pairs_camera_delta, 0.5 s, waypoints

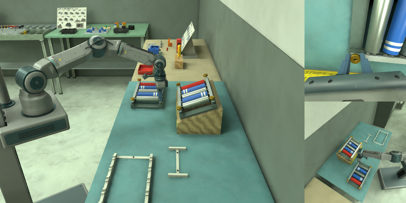R 48 -19 1612, 3 89 46, -11 -45 89, 25. Base. Camera 1637, -3 -89 -46

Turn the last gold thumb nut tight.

position x=+0 y=-1 z=+2 rotation rx=+0.0 ry=+0.6 rz=+0.3 grip=+15 | base forward=+0 left=+0 turn_left=+0.0
